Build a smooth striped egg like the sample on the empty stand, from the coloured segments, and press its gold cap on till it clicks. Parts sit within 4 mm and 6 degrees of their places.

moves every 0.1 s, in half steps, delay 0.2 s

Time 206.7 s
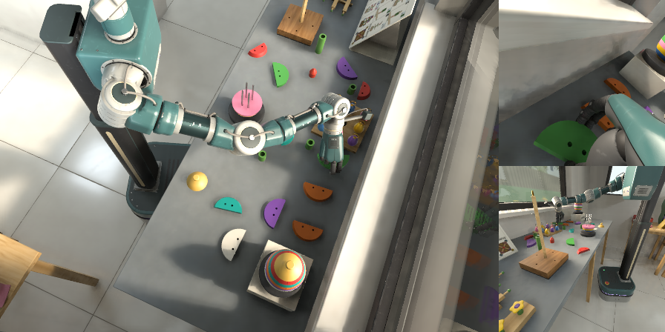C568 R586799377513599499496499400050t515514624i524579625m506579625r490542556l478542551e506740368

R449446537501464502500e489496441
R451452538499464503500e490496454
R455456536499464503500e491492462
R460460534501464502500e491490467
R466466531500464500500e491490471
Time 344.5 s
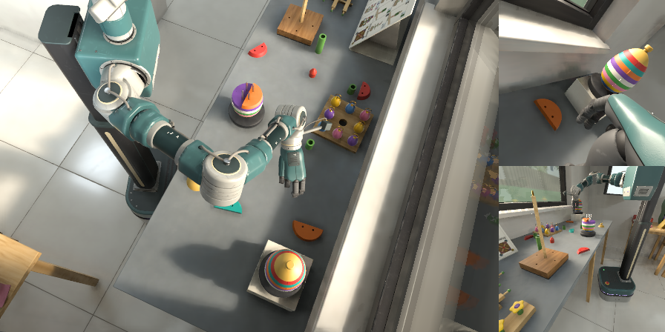C568 R549777343504599488502488401057t515511625i524582625m506583626r490540566l479539560e493698321

R531538429501528497500
R532544430502528495500
R533548437501526493500e515536518
R528552450502520495500e517536523
R516552468500512496500
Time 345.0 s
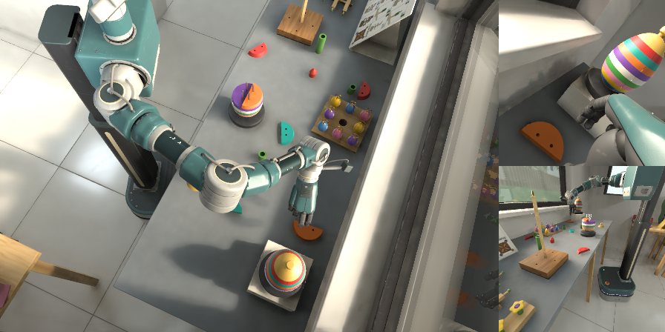C568 R557788323504599489475490404057t515511625i524582625m506583626r490540566l479539560e494707322

R507546486501506497500
R501536497499502498500
R499522503
hold
R498500501
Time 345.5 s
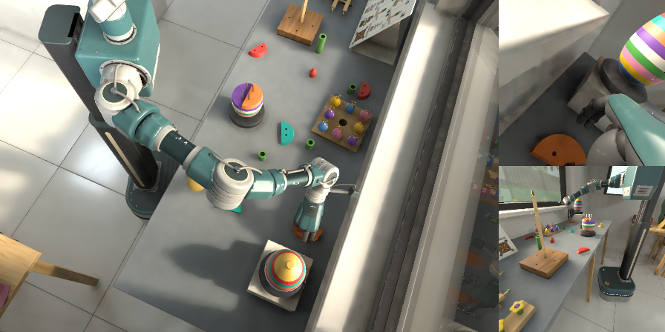C568 R561800316505599489466492406057t515511625i524582625m506583626r490540566l479539560e497715326

hold
hold
R497500503t500497500i500503500m500503500
R497504503
R497508503
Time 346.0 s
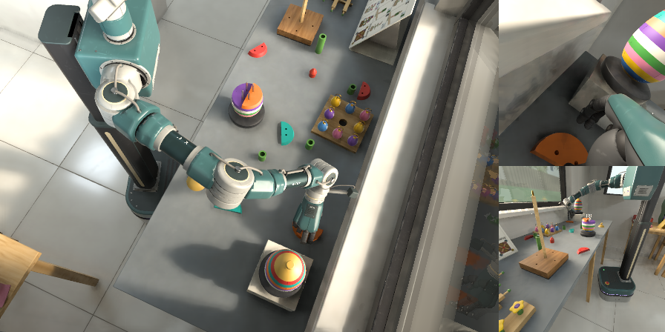C568 R561801316505599489466491406058t515510625i524583626m506583626r490540566l479539560e497715326

R496508502
R496508502
R497508503502498499500
R497508503
R496508502500500500500
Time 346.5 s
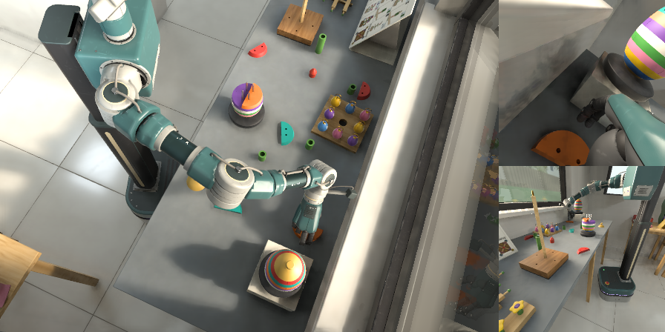C568 R561804316505599489467492406062t515508625i524585625m506585626r490540566l479539560e497717326

R497508503
R497508503
R497508503
R498508501
R498508501
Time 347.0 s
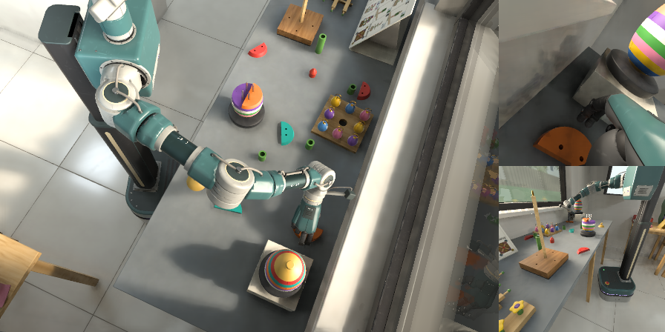C568 R560806316505599490467492406062t515508625i524585625m506585626r490540566l479539560e497718327

R497506503
R497504503
R498504501
hold
R496502502
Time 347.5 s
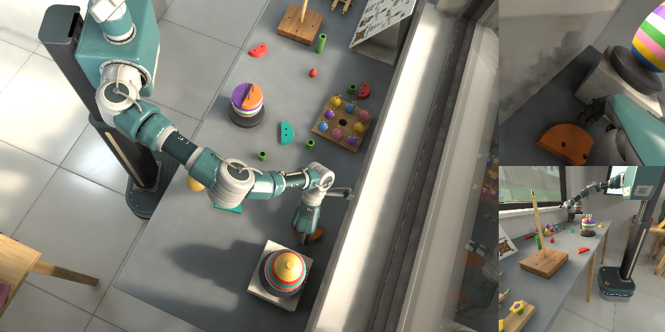C568 R561809317506599490467492406062t515508625i524585625m506585626r490540566l479539560e497720328

hold
hold
R499500503
hold
hold
hold
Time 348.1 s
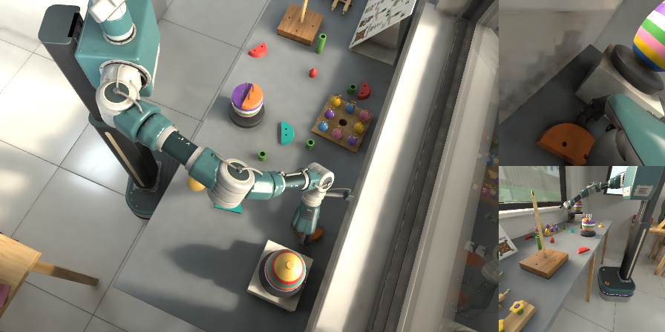C568 R560809316505599490467492406062t515508625i524585625m506585626r490540566l479539560e497721328

hold
Rt499500500
R496496502
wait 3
Rt500505500i500495500m500494500
R499500503t500511500i500489500m500489500
Rt500511500i500488500m500488500
R498498501t500510500i500494500m500494500
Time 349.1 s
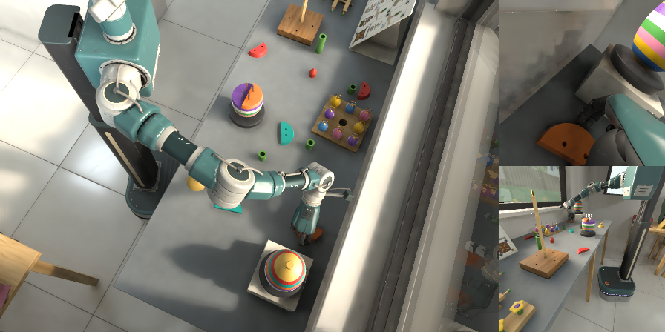C568 R560809317505599490467492406061t515509625i524584626m506584626r490540566l479539560e497720328

Rt501501499i500499499m500498499
Rt501508498i499497499m500496498r500500498l500501498
R499498503t501515498i499493499m500493498r500500497l500500497
Rt501517497i499492499m500492498
Rt501518497i499491499m500491498r500500497l500500497
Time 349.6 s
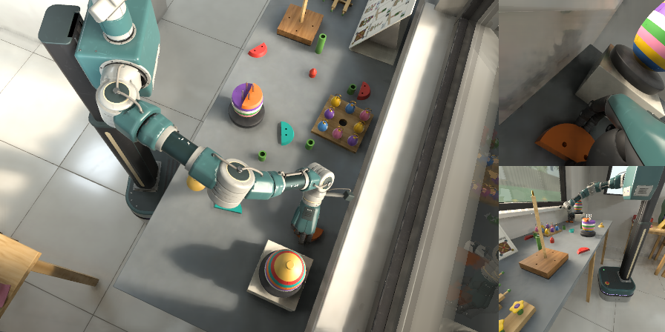C568 R561809316505599490467492406046t515515624i524576625m506576625r490540566l479539559e497721328

Ri499490499m500490498r500500497
Rl501501498
Rr500500497l501501498
hold
Rr500501497l500500498
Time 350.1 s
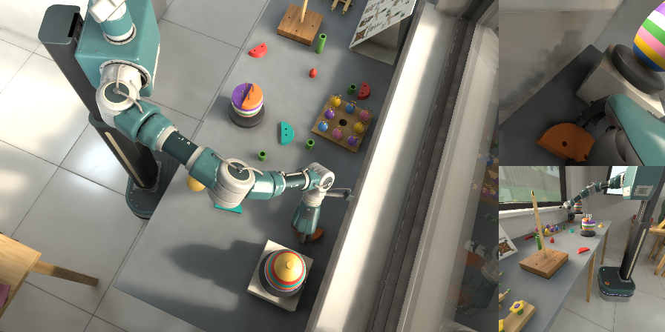C568 R561809317505599490467492406044t515517624i524575626m506575626r490540561l479540555e497721328

hold
Rr500501498l500501498
hold
hold
Rt500518497r499501499l499501499
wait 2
Rm500490497r500502499
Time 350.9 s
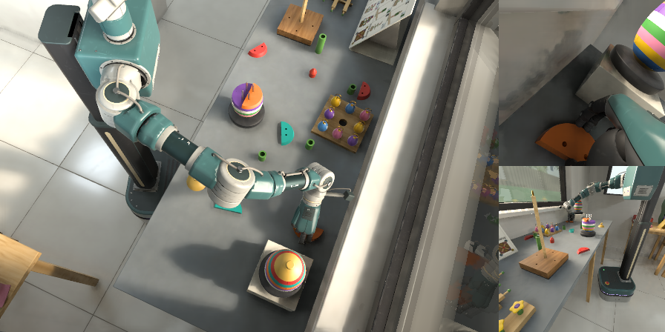C568 R561809317505599490467492406044t515517624i524575626m506575626r490542557l478542551e497721328

hold
hold
R498494501
R498488501
R495482504500496500500e500484496
R489480509500492500500
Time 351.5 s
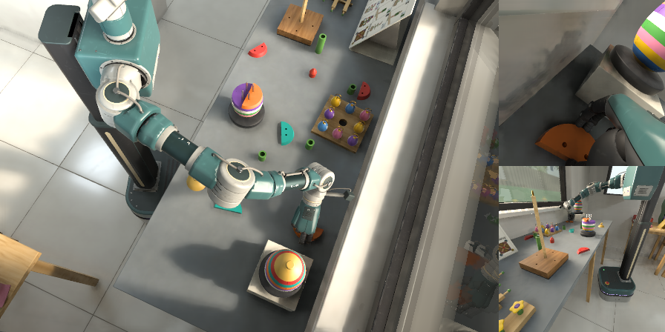C568 R561808316506599490467492406044t514517624i524575626m506575626r490543556l478542551e497720328

R481480517500484500500
R477484526500478500500
R473488528500474500500
R474490530500474500500
R476490529500474500500e477500473
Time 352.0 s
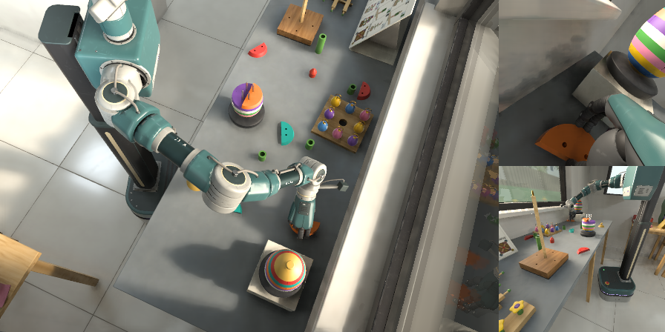C568 R556804321507599491483492402044t514517624i524575626m506575626r490543556l478542551e494714322

R475490527500474500500
R478492523500476500500
R481494520500480500500
R485496516500486500500
R490496511500492500500
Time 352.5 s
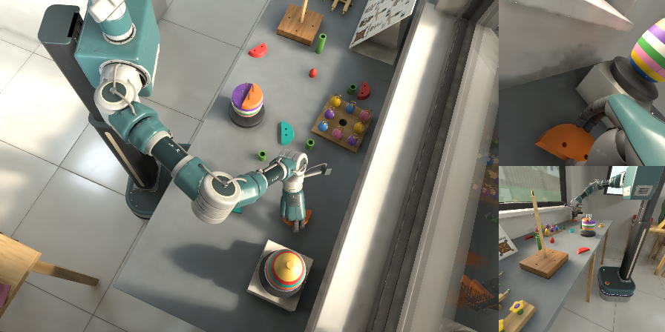C568 R551802327509599492504492400044t514517624i524575626m506575625r490543556l478542551e489712316

R494496507500496500500
Rt502518497
hold
hold
R496496506500494500500
